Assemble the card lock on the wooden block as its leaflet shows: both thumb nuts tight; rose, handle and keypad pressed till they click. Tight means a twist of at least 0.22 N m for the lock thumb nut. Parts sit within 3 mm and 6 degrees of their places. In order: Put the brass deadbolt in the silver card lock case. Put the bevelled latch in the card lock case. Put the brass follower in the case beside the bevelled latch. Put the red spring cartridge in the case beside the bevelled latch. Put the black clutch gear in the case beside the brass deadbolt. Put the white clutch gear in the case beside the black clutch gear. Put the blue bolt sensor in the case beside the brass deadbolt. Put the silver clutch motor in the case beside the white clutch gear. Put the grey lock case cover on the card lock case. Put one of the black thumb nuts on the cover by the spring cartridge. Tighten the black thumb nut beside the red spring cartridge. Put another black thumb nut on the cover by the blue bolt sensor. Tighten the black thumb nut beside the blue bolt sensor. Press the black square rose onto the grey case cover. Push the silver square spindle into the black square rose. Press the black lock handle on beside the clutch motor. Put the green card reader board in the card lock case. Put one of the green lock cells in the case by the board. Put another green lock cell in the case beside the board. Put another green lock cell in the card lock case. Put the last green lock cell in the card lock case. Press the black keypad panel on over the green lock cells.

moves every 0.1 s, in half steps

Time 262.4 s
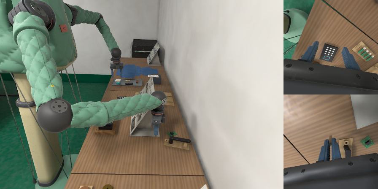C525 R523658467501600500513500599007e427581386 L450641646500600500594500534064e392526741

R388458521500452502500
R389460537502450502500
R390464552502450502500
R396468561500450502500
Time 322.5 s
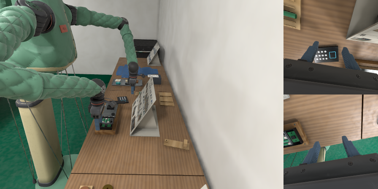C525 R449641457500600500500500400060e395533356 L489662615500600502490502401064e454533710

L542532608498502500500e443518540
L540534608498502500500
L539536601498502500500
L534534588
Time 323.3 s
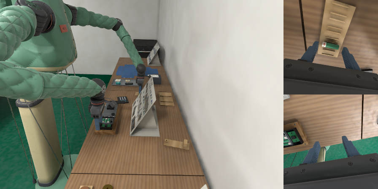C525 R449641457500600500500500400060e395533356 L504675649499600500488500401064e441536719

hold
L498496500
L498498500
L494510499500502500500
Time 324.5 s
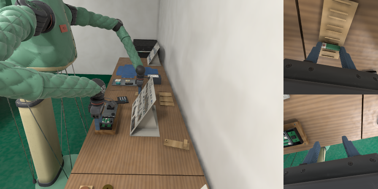C525 R449641457500600500500500400060e395533356 L503679649500600500486500401049e442537718

L498496500500500500490
L498496500500500500490
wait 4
L498484500
L497470495
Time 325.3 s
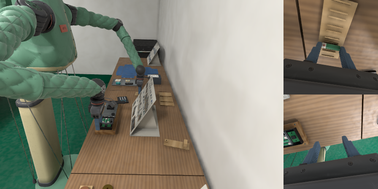C525 R449641457500600500500500400060e395533356 L503678648500600500486500401049e442536719

L487458475
L475450450502498500500
L466450422504496499500
L460456401506496499500e542502471
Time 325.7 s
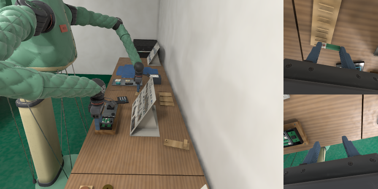C525 R449641457500600500500500400060e395533356 L498668638501600502488502401049e442534719

L457460394506496501500e554504462
L456462392506496501500e557506458
L457464394e558510452
L458462390504498499500
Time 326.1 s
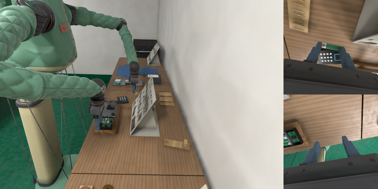C525 R449641457500600500500500400060e396533356 L489660614501600506490506401049e453535711

L458462390506496499500
L460462390506496499500
L462464391506496501500
L464466391504496501500e572518414
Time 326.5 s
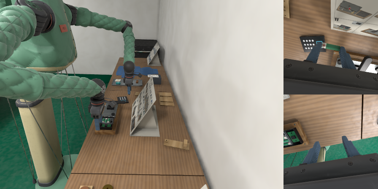C525 R449641457500600500500500400060e396533356 L481652590501599511493511401049e467540696

L462472389504496501500e574518402
L465480387504496499500
L463492387504496499500
L459502386506496501500
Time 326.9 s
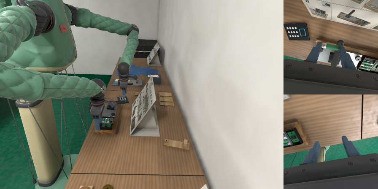C525 R449641457500600500500500400060e396533356 L474648568501599514496514401049e482546673

L458516392506496501500
L457526394504498499500
L455536396504496499500
L458542400
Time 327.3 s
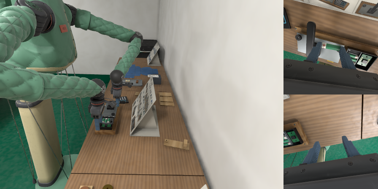C525 R449641457500600500500500400060e396533356 L463654541500598519499519402049e489558646

L461546409
L464546422500500500500
L471542437
L479532459
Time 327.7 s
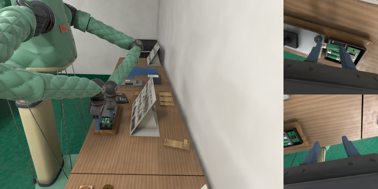C525 R449641457500600500500500400060e396534356 L456663524500598520500520402049e489569626

L487516481
hold
L500498502
hold
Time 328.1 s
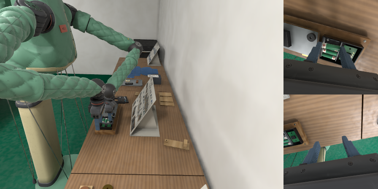C525 R449641457500600500500500400060e396534356 L454667520500598520500520402049e489571623

hold
hold
L497496504
hold
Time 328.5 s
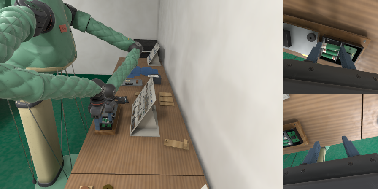C525 R449641457500600500500500400060e396534356 L455667520500598520500520402049e489571623

hold
hold
L499506504
L501512504
L500514502
